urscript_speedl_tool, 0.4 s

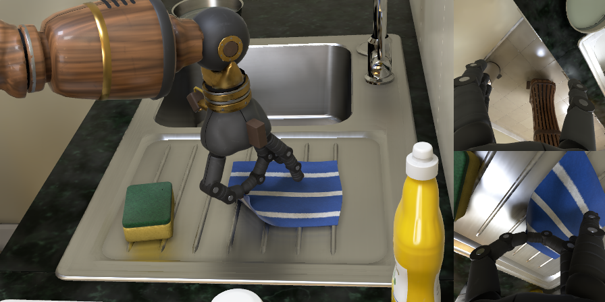R -29 570 834, 6 100 4, 77 -7 64, 0, tips 0 -12 129, 23 89 140, 0 3 131, -23 78 145. L -317 393 1571, 0 100 0, 60 0 -80, 126, tips 0 76 145, 23 -74 147, 0 -74 147, -23 -74 147. Camera 603, -5 51 86, 100 10 0

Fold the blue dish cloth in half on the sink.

speedl(in_tool([0.007, 0.008, -0.023, -0.02, 0.02, -0.28]), a=5) # right
rq_move(255) # right
set_thumb([0.000, 0.000, 0.000]) # right
set_index([0.000, 0.000, 0.000]) # right
set_middle([0.000, 0.000, 0.000]) # right
set_ring([0.000, 0.000, 0.000]) # right
speedl(in_tool([0.000, 0.000, 0.000, 0.00, 0.00, 0.00]), a=5) # left
rq_move(0) # left
set_thumb([0.000, 0.000, 0.000]) # left
set_index([0.000, 0.000, 0.000]) # left
set_middle([0.000, 0.000, 0.000]) # left
set_ring([0.000, 0.000, 0.000]) # left
